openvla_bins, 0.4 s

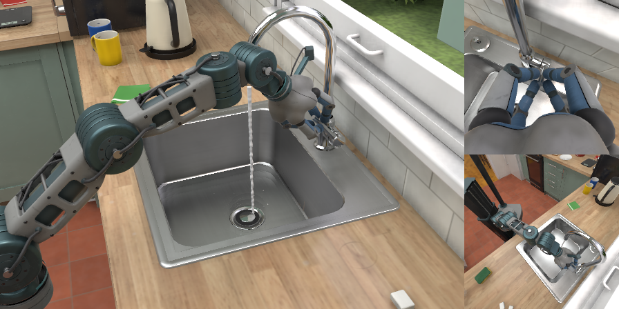R 184 -74 1137, 57 35 74, 11 87 -49, 15, tips 0 -18 157, 17 0 157, 0 16 157, -17 0 157. Camera 1623, -4 -82 -57

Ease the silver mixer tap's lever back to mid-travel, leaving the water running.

128 128 128 128 128 128 0 128 131 128 126 128 128 128 125 128 131 128 128
